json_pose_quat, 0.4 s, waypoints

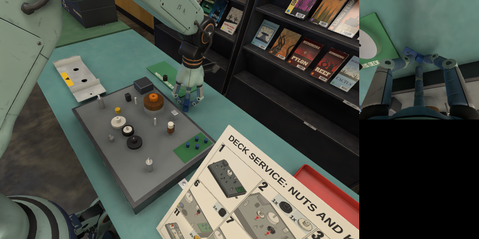R 527 41 832, 0 0 -100, -78 -63 0, 23, tips 0 -20 147, 17 10 146, -17 10 147. Base. Camera 138 -286 1295, 49 45 -75, 72 -69 6
{"arm": {"position": [0.527, 0.041, 0.832], "rotation": [0.001, -0.901, 0.433, 0.002], "gripper": 0.023, "thumb": [0.000, -0.020, 0.147], "index": [0.017, 0.010, 0.146], "middle": [-0.017, 0.010, 0.147]}, "base": [0.000, 0.000, 0.000]}

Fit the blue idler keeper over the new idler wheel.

{"arm": {"position": [0.527, 0.041, 0.817], "middle": [-0.017, 0.009, 0.146]}}
